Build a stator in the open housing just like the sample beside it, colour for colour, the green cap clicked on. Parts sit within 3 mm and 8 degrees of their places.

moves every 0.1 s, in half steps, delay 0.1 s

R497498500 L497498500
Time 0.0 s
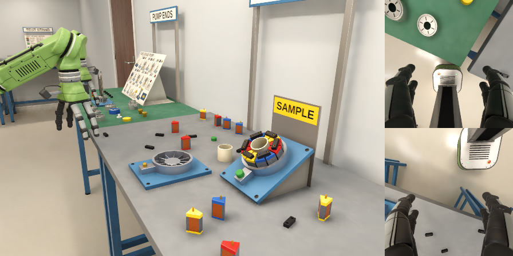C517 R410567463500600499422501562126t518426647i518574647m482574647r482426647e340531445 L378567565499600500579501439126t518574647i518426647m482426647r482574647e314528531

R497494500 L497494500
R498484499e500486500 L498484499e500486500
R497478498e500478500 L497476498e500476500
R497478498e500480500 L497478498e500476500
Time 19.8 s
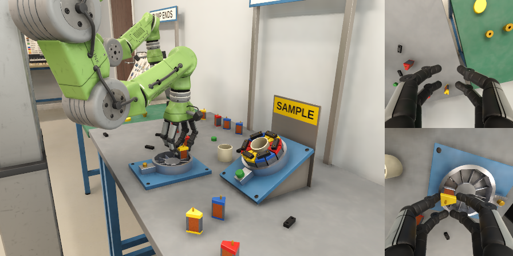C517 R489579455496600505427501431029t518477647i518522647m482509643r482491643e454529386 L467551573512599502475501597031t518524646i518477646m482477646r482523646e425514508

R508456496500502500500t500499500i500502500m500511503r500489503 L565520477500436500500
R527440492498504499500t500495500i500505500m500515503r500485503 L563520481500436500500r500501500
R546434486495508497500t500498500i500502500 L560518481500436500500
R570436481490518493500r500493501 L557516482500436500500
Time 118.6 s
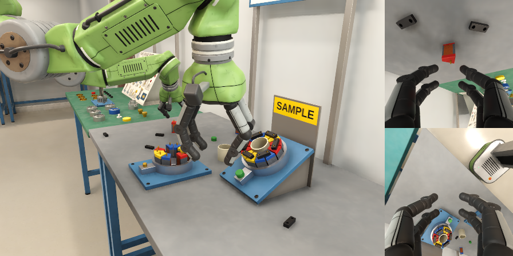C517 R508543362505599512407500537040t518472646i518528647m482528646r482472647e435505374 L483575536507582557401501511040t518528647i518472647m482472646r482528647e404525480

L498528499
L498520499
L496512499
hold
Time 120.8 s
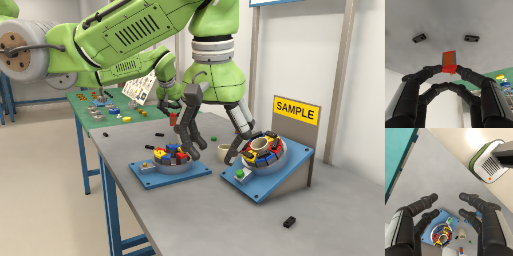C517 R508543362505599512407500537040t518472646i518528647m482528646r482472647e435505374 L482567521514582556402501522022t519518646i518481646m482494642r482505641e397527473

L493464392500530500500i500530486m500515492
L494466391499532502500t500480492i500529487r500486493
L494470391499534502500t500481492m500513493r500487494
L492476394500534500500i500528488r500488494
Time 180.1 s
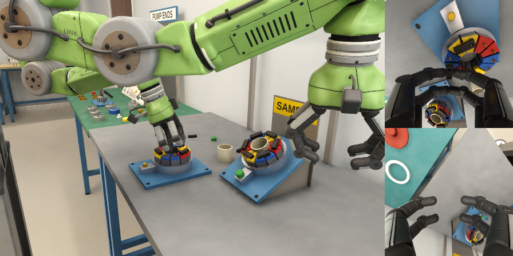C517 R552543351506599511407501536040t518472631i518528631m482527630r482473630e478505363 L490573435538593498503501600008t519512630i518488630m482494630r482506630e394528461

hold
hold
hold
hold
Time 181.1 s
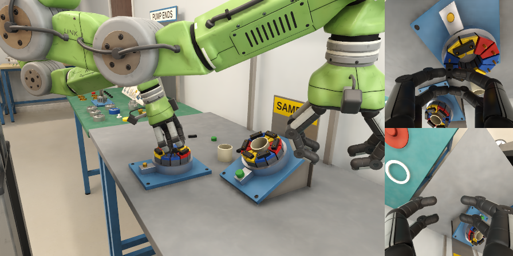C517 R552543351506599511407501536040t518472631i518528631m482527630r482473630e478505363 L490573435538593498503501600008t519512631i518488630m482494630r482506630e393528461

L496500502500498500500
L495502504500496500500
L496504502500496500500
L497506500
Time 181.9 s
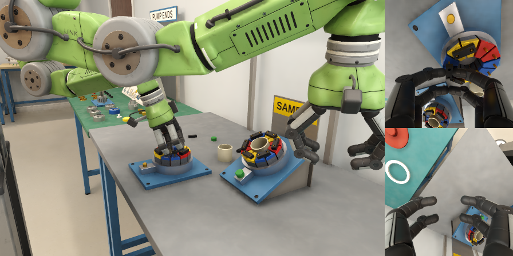C517 R552543351506599511407501536040t518472631i518528631m482527630r482473630e478505363 L489575435538593499501501600008t519512631i518488630m482494630r482506630e393528461

L497508500
L497506500
L497504500
hold
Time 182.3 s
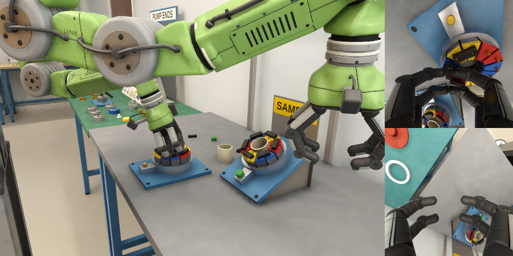C517 R552543351506599511407501536040t518472631i518528631m482527630r482473630e478505363 L489577435538593498501501600008t519512631i518488630m482494630r482506630e393529461

hold
hold
Lt500499499i500501500m500501500r500499500
Lt500500499i500501500m500501500r500499500
Lt500501500i500499500m500499500r500501500
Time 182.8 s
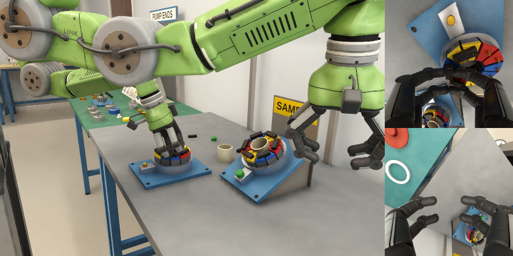C517 R552543351506599511407501536040t518472631i518528631m482527630r482473630e478505363 L489577435538593498501501600009t519512631i518488631m482493630r482507630e393529461

Lt500502500i500498499m500498499r500502499
Lt500503500i500497499m500497499r500503499
Lt500503500i500497500m500497500r500503500
Lt500505500i500495501m500491501r500509501
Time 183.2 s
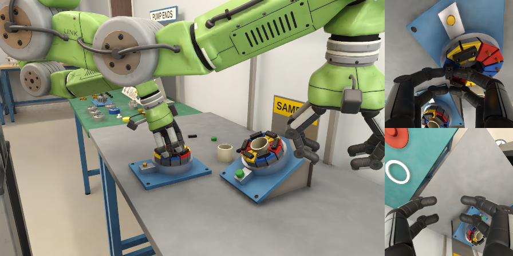C517 R552543351506599511407501536040t518472631i518528631m482527630r482473630e478505363 L489577435538593498501501600014t519515631i518485630m482491630r482509630e393529461

Li500497501
Li500498500m500493500r500507500
hold
hold
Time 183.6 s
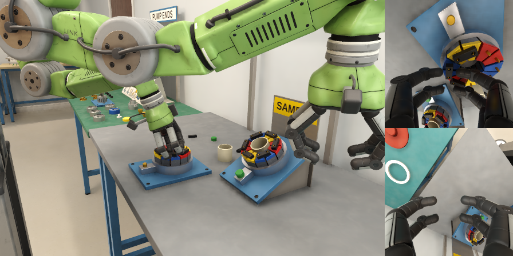C517 R552543351506599511407501536040t518472631i518528631m482527630r482473630e478505363 L489577435538593498501501600021t519519631i518482631m482483630r482517630e393529461

hold
L498488503t500505500i500495500m500495500r500505500
L497468508500498500500t500510500i500489500m500489500r500511500
L500456524502490501500t500511501i500488500m500488500r500512500
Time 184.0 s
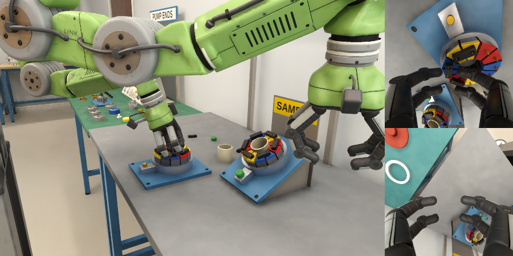C517 R552543351506599511407501536040t518472631i518528631m482527630r482473630e478505363 L489574436538593499500501600030t519524631i518478630m482478630r482522630e393528461

L503458551500478503500t500507501
L507470576499462504500i500496500
L511484596500450507500e518488486
L510494603499440509500t500499499
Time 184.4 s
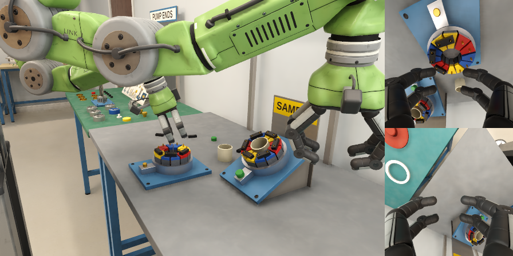C517 R552543351506599511407501536040t518472631i518528631m482527630r482473630e478505363 L491568451534594507476502597046t519531632i518470631m482470630r482531630e395526459

L510500600499436509500
L511504596497436508500
L513506595497436508500
L514506591497436508500
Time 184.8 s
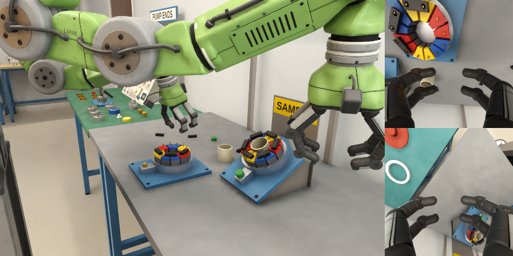C517 R552543351506599511407501536040t518472631i518528631m482527630r482473630e478505363 L493569471523596517436502577045t519530631i518470631m482469630r482531630e403526457

L514508588495436507500
L510512586495436504500
L510516586495436504500
L508516589495436504500
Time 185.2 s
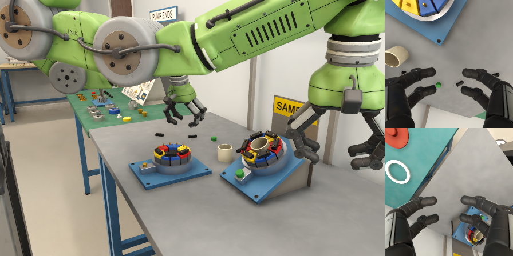C517 R552543351506599511407501536040t518472631i518528631m482527630r482473630e478505363 L496571490510597520408501540045t519530631i518470631m482469630r482531630e415526460

L509516595493438503500
L513520600493440500500
L514526601493442500500
L513532592494450501500
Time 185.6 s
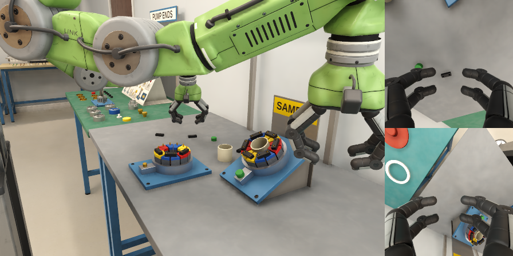C517 R552543351506599511407501536040t518472631i518528631m482527630r482473630e478505363 L498576511500599516400501497045t519530631i518470631m482469630r482531630e428525468

L508538575496460499500
L504540550500474497500
L499536526500486497500
L496524509
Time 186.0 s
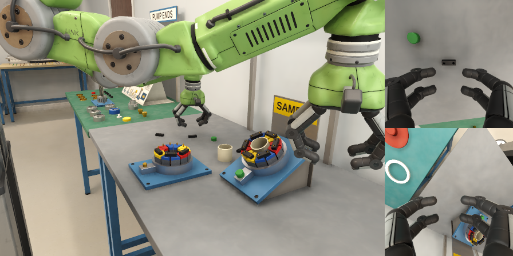C517 R552543351506599511407501536040t518472631i518528631m482527630r482473630e478505363 L499584523497599513403500476045t519530631i518470631m482469630r482531630e434525475

L494510501501500498500
hold
hold
hold
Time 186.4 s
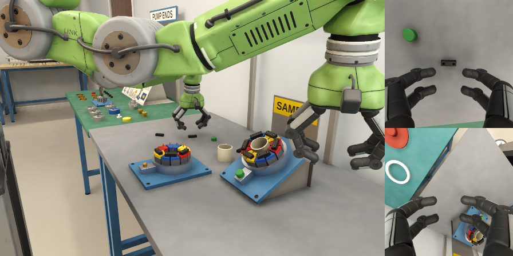C517 R552543351506599511407501536040t518472631i518528631m482527630r482473630e478505363 L499585523497599514403501475045t519530631i518470631m482469630r482531630e434526475

L499510502
L499522502
L497532500500498500500
L497534500
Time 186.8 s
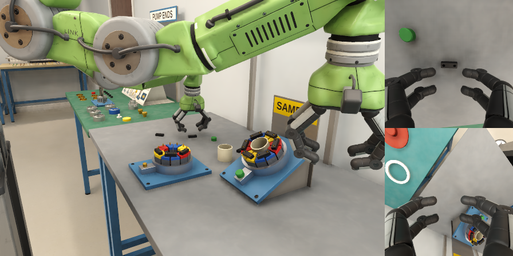C517 R552543351506599511407501536040t518472631i518528631m482527630r482473630e478505363 L499589523497599514403501475045t519530631i518470631m482469630r482531630e434526475

L496530499
L497520498
L497510498
hold
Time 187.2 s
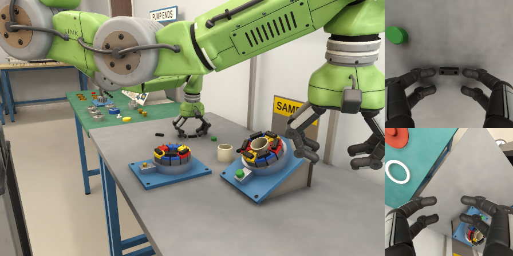C517 R552543351506599511407501536040t518472631i518528631m482527630r482473630e478505363 L499594523497599514403501475044t519530630i518470630m482469630r482531630e434527475

hold
Lt500497500i500502501m500503500r500497500
Lt500491500i500508501m500508500r500492500
Lt500494500i500505500m500506500r500494500
Lt500499499m500503499r500497499
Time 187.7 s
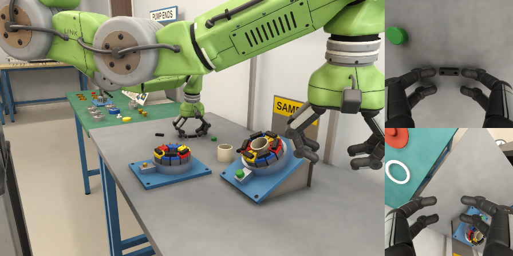C517 R552543351506599511407501536040t518472631i518528631m482527630r482473630e478505363 L499594523497599514403501475035t519525630i518474630m482474630r482526630e434527475

Lt500498499i500505499m500505498r500495498
Li500505499
hold
Lt500496499i500505499m500503499r500497499
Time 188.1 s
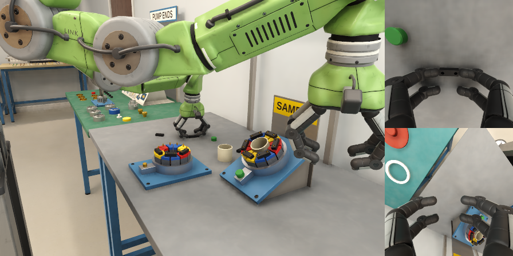C517 R552543351506599511407501536040t518472631i518528631m482527630r482473630e478505363 L499594523497599514403501475030t519523630i518477629m482479629r482521629e434528475

Lm500503500r500497500
Lt500496499i500506499
L497494500t500496499m500502500r500498500
L498484499
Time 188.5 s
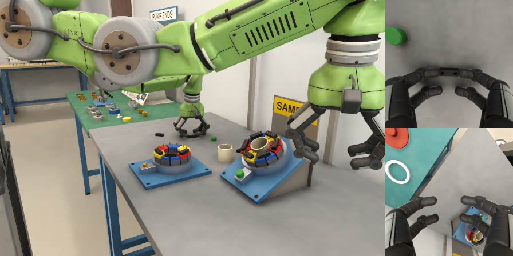C517 R552543351506599511407501536040t518472631i518528631m482527630r482473630e478505363 L499594523497599514403501475029t519522630i518477629m482482628r482518628e434528475

L497472493t500496499
L495462487500502500500t500497500i500504499m500498501r500502501
L490452469500504500500
L487446452500506500500t500497499
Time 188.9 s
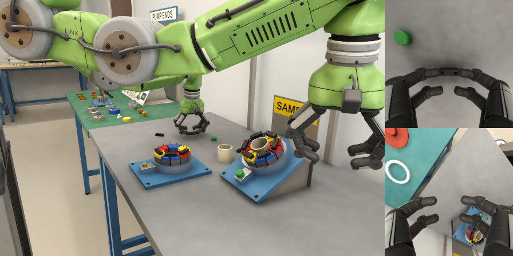C517 R552543351506599511407501536040t518472631i518528631m482527630r482473630e478505363 L498588521497599514403501475030t519522631i518477630m482482629r482518629e432527473

L483448427500510500500
L479450409500514500500t500496498i500506498m500501500r500499500
L475452397499516502500m500502499r500498499e457490460
L474454391499516502500i500507498
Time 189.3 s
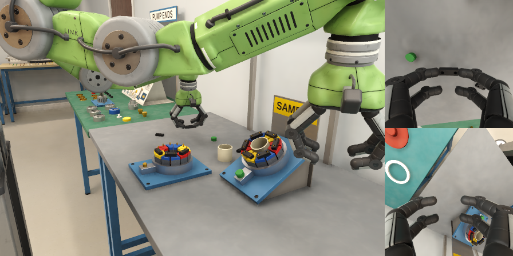C517 R552543351506599511407501536040t518472631i518528631m482527630r482473630e478505363 L495577505499599515401502483029t519522631i518477630m482481629r482519629e423527465

L471460389499516502500t500495498i500507497m500502499r500498499
L468466389499516502500
L470476390499516502500
L471488392499514502500
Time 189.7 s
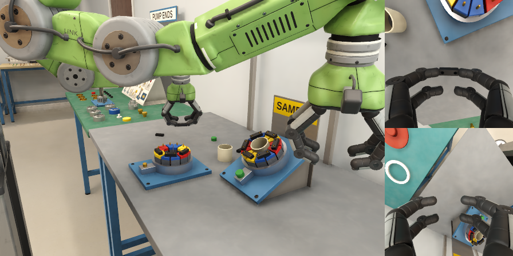C517 R552543351506599511407501536040t518472631i518528631m482527630r482473630e478505363 L490569482501599515400502495029t519522631i518477630m482483628r482517628e414525459

L475506407497510500500
L479518429496508502500
L486526458
L492526480
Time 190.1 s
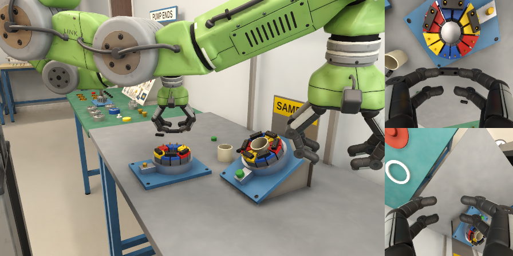C517 R552543351506599511407501536040t518472631i518528631m482527630r482473630e478505363 L486571464501599515400501502029t519522631i518477630m482483628r482517628e409527457

L497518493t500497499i500505499m500498501r500502501
Lt500498499i500503499m500497501r500503501
hold
hold
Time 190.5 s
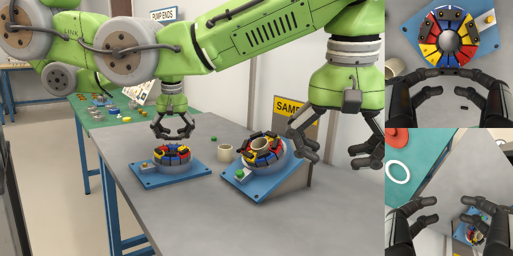C517 R552543351506599511407501536040t518472631i518528631m482527630r482473630e478505363 L486574463501599514400500502030t519522631i518477630m482482629r482518629e409528457

L496502499496502499500
L497504498493504500500
L498506499
L498506499498502499500
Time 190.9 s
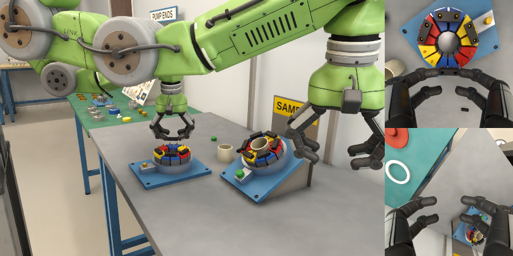C517 R552543351506599511407501536040t518472631i518528631m482527630r482473630e478505363 L486575462501599511400501504030t519522631i518476630m482480629r482520629e409528457

L497508500
L497508500
L499508502
L499506502
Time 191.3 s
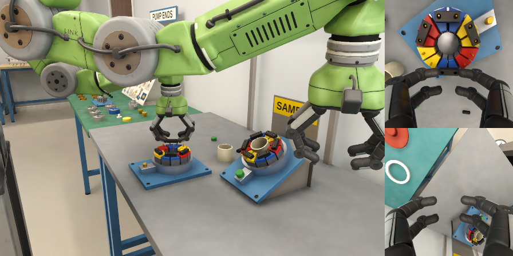C517 R552543351506599511407501536040t518472631i518528631m482527630r482473630e478505363 L486576462501599511400501505030t519522630i518476630m482480629r482520629e409529457

L498508503
L499508502
L497506500
L496504499
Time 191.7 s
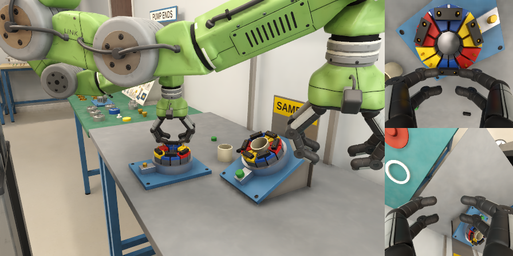C517 R552543351506599511407501536040t518472631i518528631m482527630r482473630e478505363 L486578462501599511400501504030t519522630i518476630m482480629r482520629e409529457

hold
hold
hold
Lt500499499i500502499
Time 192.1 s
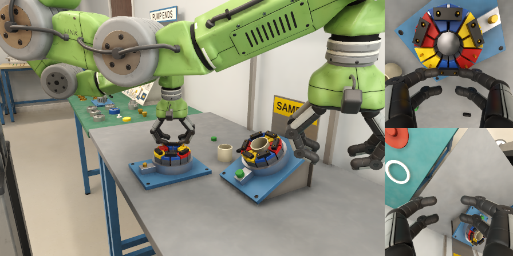C517 R552543351506599511407501536040t518472631i518528631m482527630r482473630e478505363 L486579462501599511400501504030t519522630i518476630m482480629r482520629e408529457

Lt500501500i500501500
Li500499500m500499500r500501500
Lt500502500i500498500m500498500r500502500
Lt500502500i500497500m500497500r500503500
Lt500503500i500497500m500496500r500504500
